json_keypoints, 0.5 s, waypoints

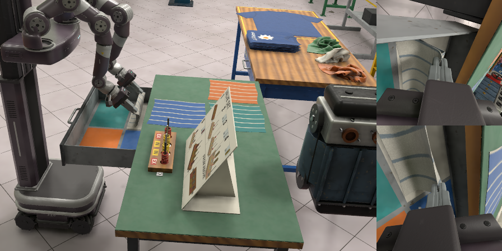R 446 -80 774, 72 7 -69, 69 0 72, 2. L 443 127 775, 73 -1 -69, 69 3 72, 2. Base. Camera 743 -1823 1732, -1 86 -51, 100 5 6
{"right": {"points": [359.3, -88.0, 856.3, 438.3, -79.7, 765.6, 453.7, -79.8, 781.8]}, "left": {"points": [356.1, 128.4, 857.7, 450.8, 127.1, 783.2, 435.4, 126.5, 767.0]}, "base": [0.0, 0.0, 0.000]}

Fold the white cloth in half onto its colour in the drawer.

{"right": {"points": [388.1, -85.8, 828.3, 470.7, -79.0, 741.0, 484.1, -79.1, 755.9]}, "left": {"points": [383.6, 128.2, 828.2, 479.8, 127.4, 755.7, 466.5, 126.9, 740.8]}, "base": [0.0, 0.1, 0.000]}
